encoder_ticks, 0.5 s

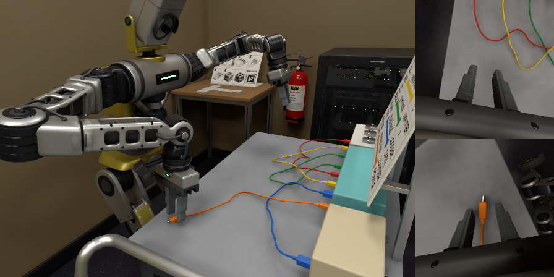R joints 82 69 -95 128 79 -87 167, 326 -275 873, -3 -9 -100, -96 29 1, 32. L joints 129 69 -118 121 93 -81 50, 415 294 1028, 29 1 -96, 1 -100 -1, 25. Torso joints 391. Base. Camera 701 -727 1292, -49 79 -37, 86 51 -3
2977,2835,969,3507,2945,1055,3944,32,3521,2838,708,3422,3110,1127,2612,25,391,0,0,2048

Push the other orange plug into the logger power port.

2971,2831,966,3499,2938,1062,3941,32,3521,2838,708,3422,3110,1127,2612,25,391,0,0,2048
